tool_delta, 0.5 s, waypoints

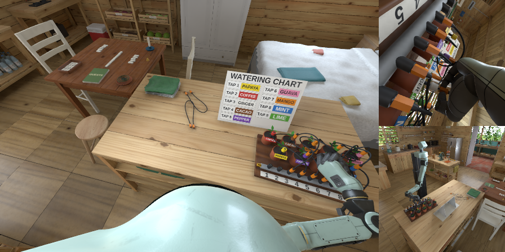R 635 611 299, 65 12 75, -74 -11 66, 0, tips 21 42 129, 25 66 130, 8 54 76, -14 52 67. Base. Camera 1575, 0 79 61, 100 0 0

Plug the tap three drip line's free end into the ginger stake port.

R502499499499498505500t503511495i502490495m500500500r500500501 B500500500
